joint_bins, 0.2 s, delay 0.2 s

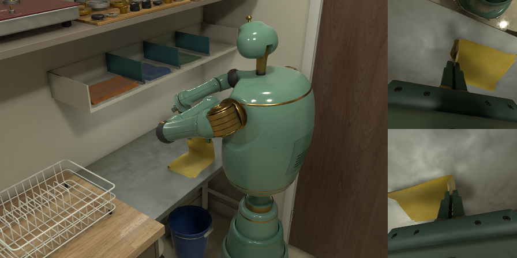R joints 79 16 -95 86 112 -107 -81, 444 -63 958, -7 -11 -99, 10 -99 11, 4. L joints 66 4 -87 103 93 -112 140, 335 -76 970, 12 -10 -99, -11 99 -11, 2. Torso joints 418. Base. Camera -619 1249 1919, 54 -69 -48, -79 -62 -1

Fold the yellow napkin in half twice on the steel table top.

129 123 127 125 129 127 131 4 128 134 129 133 128 130 127 4 128 128 128 128
